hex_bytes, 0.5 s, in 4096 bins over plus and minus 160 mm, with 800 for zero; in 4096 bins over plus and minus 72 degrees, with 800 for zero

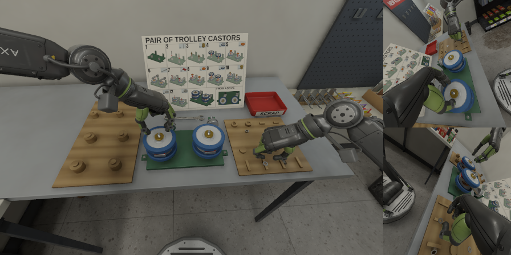R 242 453 272, 0 100 0, -99 0 10, 12, tips 17 28 106, 18 66 108, 6 43 74, -10 40 66, -21 39 59. L -98 347 307, -3 100 -6, -91 -6 -41, 40, tips 15 -20 124, 24 -74 126, 7 -75 126, -10 -40 66, -22 -39 59. Base. Head 0 48. Camera 489, 0 75 67, 100 0 0

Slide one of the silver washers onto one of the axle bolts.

800800800800800800DFB8008008008008008008008008008008008008008008007D68996A8800800800968800800800800800800800800800800800800800800800800800800800800
